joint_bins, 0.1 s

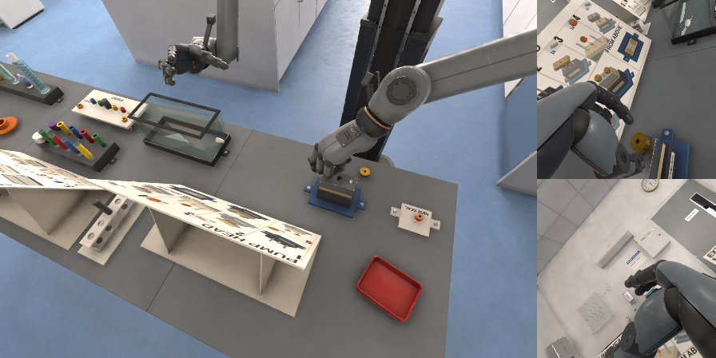R joints 2 48 -52 73 35 71 83, 473 -254 1077, 30 94 16, 84 -34 42, 96, tips 17 -13 122, 29 106 123, 6 107 125, -18 107 121. L joints 28 47 -82 98 1 -33 62, 447 75 911, -1 0 -100, -82 57 1, 26, tips 17 -17 124, 26 -75 125, 6 -44 75, -13 -40 66. Torso joints 911. Base. Camera 783 196 1420, -39 -37 -85, -58 81 -8

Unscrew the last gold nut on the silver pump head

128 128 128 128 128 128 128 255 128 128 128 128 128 128 128 128 128 128 128 128 127 127 128 126 127 129 128 68 128 128 128 128 128 128 128 128 128 128 128 128 128 128 128 128
